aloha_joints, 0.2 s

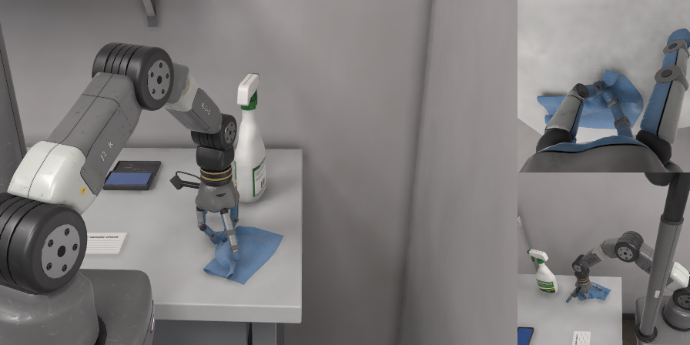R joints -69 54 80 1 46 41, 186 429 14, -1 0 -100, 89 46 -1, 0, tips 0 -7 124, 93 0 111, 0 6 124, -93 0 111. Torso joints 305. Camera 348 -607 675, -7 89 -45, 100 7 -2
[-1.197, 0.945, 1.400, 0.010, 0.799, 0.710, 0.00, 0.000, -0.007, 0.124, 0.093, 0.000, 0.111, 0.000, 0.006, 0.124, -0.093, 0.000, 0.111, 0.305]

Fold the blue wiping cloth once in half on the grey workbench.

[-1.175, 0.914, 1.383, 0.039, 0.857, 0.777, 0.00, 0.000, 0.000, 0.121, 0.089, 0.000, 0.114, 0.000, -0.002, 0.120, -0.089, 0.000, 0.114, 0.305]
